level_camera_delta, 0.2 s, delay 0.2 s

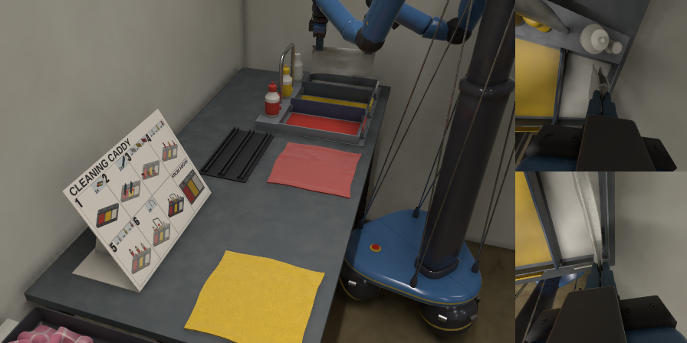R 453 697 1924, 5 97 25, 20 -25 95, 7. L 258 698 1966, 6 97 25, 20 -26 95, 7. Base. Camera 1708, 0 56 83, 100 0 0

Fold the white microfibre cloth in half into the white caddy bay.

R500499498500500500498 L500499498500500500497 B499501500
